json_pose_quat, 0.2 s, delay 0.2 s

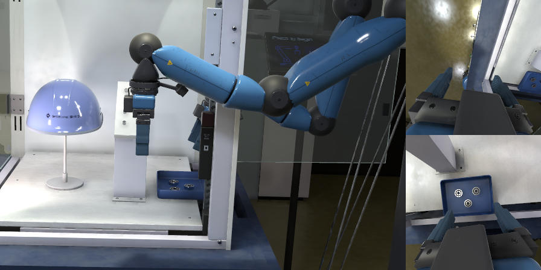R 517 -265 147, 38 3 -93, 9 -100 0, 94. L 682 215 260, 0 0 -100, 0 -100 0, 94. Camera 678 1667 638, -9 -97 -23, -100 8 6
{"right": {"position": [0.517, -0.265, 0.147], "rotation": [0.007, -0.980, -0.043, -0.192], "gripper": 0.094}, "left": {"position": [0.682, 0.215, 0.260], "rotation": [0.000, -1.000, 0.000, 0.000], "gripper": 0.094}}

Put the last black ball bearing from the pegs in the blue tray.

{"done": true}
